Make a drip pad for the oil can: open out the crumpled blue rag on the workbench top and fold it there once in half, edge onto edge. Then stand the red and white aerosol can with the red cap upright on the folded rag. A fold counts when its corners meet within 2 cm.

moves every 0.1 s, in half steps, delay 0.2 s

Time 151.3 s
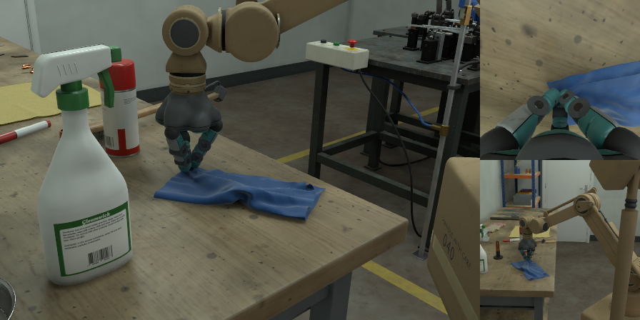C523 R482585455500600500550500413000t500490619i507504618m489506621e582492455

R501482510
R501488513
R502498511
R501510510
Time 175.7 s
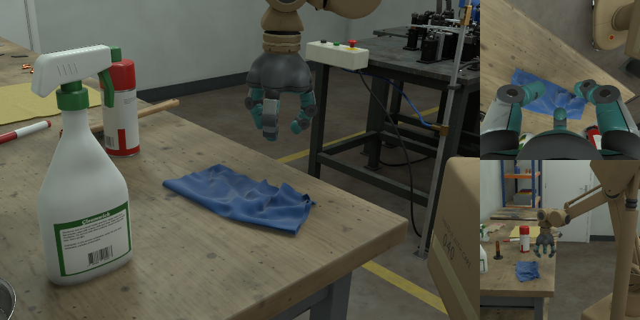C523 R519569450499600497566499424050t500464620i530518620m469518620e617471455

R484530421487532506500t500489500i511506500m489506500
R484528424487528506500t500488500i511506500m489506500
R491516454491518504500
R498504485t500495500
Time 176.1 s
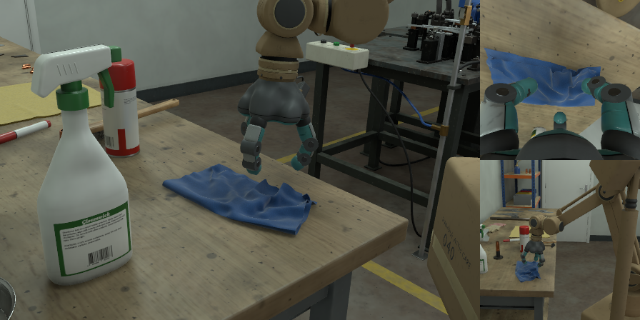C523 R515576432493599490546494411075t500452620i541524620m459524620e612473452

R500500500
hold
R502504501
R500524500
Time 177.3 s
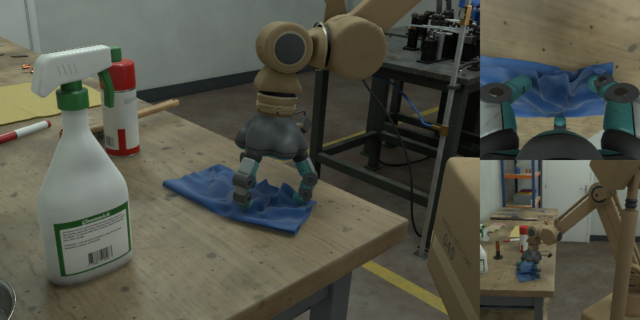C523 R514587428491599487541492409088t500445620i547527619m453527620e604476449

R499504494499504502500t500496500i504503500m497502500
R499502490499508502500t500491500i509505500m494504500
R500502486500508500500t500487500i513507500m491505500
R500502486500510500500t500484499i516509499m490506500
R499502487499510502500t500482498i518511498m489506500
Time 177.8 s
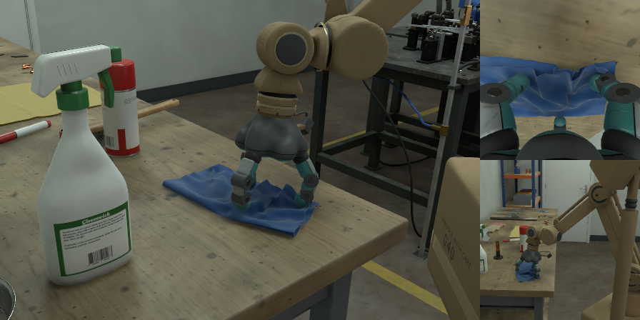C523 R514587427491599488538492408097t500440620i551529619m449529620e605476449

R499502487501510503500t500482496i519511495m489506499
R500500486501508503500t500483495i517510494m489506500
R500500486499508502500t500487495i513507493
R499498487500510500500t500500502i502501500m495503500
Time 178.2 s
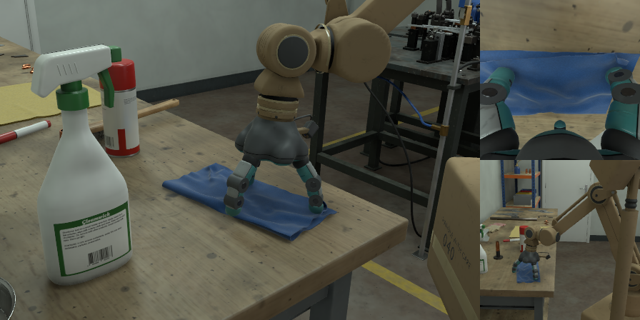C523 R514587424490599489531493405133t500419617i570541618m437536620e604477448

R500498488500510500500t500507504i494497504
R500498493t500508505i492495506
hold
R500500500i496497503
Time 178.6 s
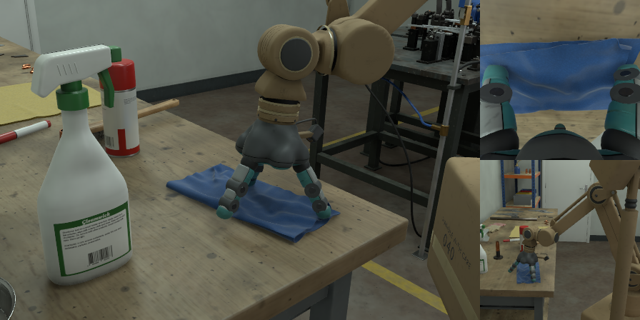C523 R514587421489599489524492403133t500416618i575543616m430541619e604477447

Rt500502501i497498502
R502494501t500503500i496498501m502499500
R502466508t500506500i494496501m505497500
R504440519501500498500t500508500i492495500m507496500
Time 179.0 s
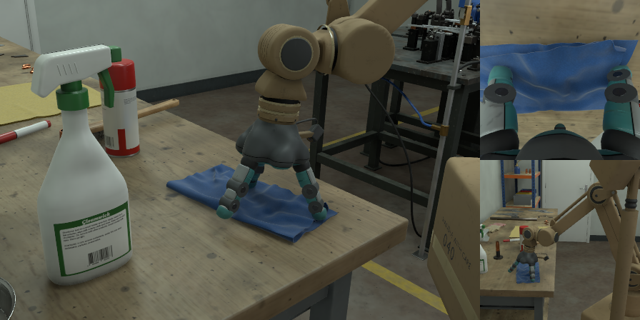C523 R514587421489599489524492403133t500419620i571541619m430540620e605477447

R511440550505500496500t500510500i491495500m508495499
R515456578507500493500t500511500i491495499m508495499
R517464593508500491500t500511499i491495499m508495499
R519466597511500490500t500511499i491495499m509495499
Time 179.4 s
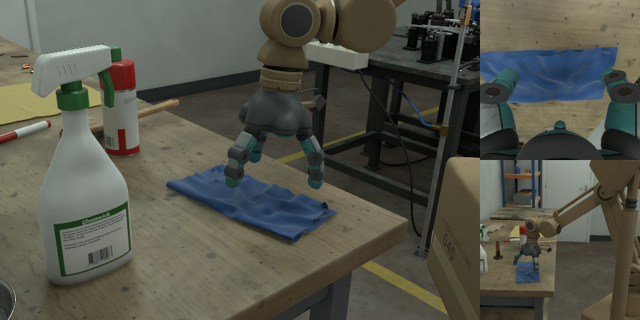C523 R515576429491599492524494403120t500429620i561535620m439535620e611473449

R519468600511500490500t500511500i491495500m509495500
R518470592508500491500t500511500i490494500m510494500
R511482557506500494500t500511500i489494500m511494500
R504494519t500512500i490494500m510494500
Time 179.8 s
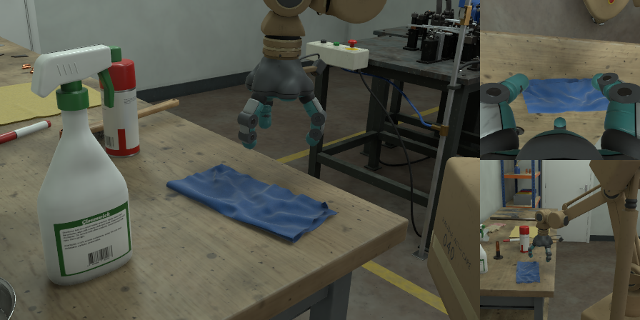C523 R519569450498600498524498403096t500443620i551529619m449529620e617471454

Rt500512500i490494500m510494500
Rt500511500i490494500m510494500
Rt500505499i493496499m507496499
Rt500501500i499500500m501500500
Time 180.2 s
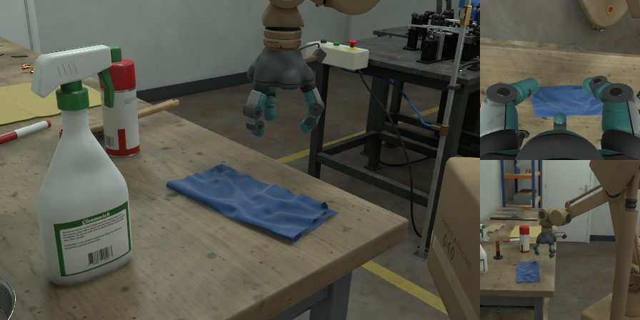C523 R520567455500600500524500403070t500456620i540523620m460523620e618471456

Rt500502500i499499500m501499500
R504502493501504498500t500501500i499499500m502499500
R521508471503516495500t500506498i491495497m509495497
R535512449506524490500t500501500i499499500m501499500
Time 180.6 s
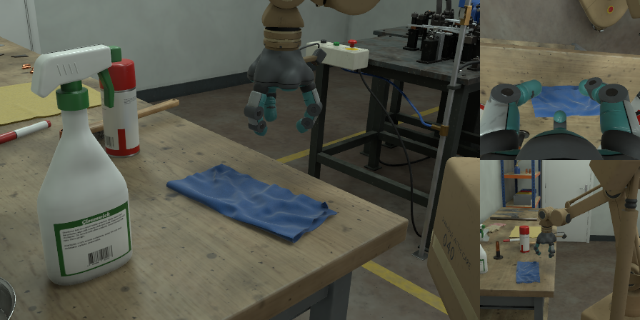C523 R520567455500600500524500403061t500460619i536521619m464521619e618471456

R540514440506528487500t500502500i498499500m502499500
R539516442506530487500t500498501i502501501m498501501
R539516442506528487500
R540516440506528487500
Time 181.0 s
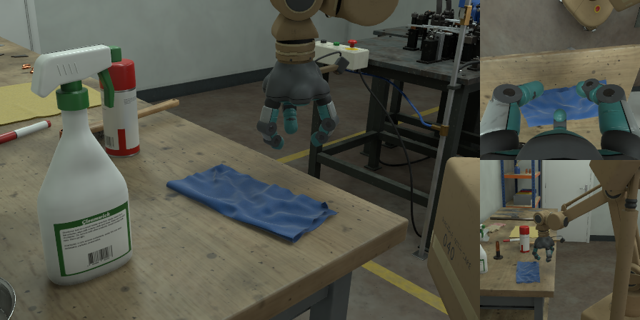C523 R528570444508600504505503400054t500463619i532519619m468519619e618470453

R539516442506530487500
R539516442506530487500
R539514442506528487500
R535512449505524489500
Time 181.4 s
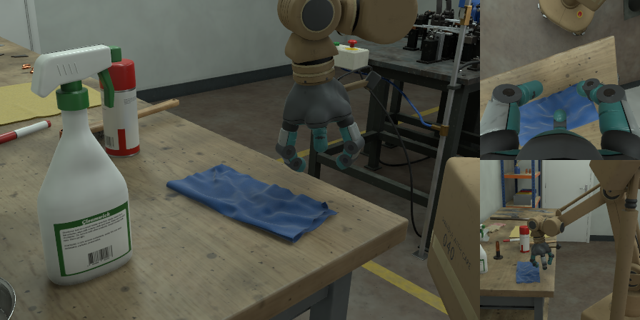C523 R536574431518598506484509402056t500461619i533519619m467519619e617471450

R521508471502514494500
hold
hold
hold
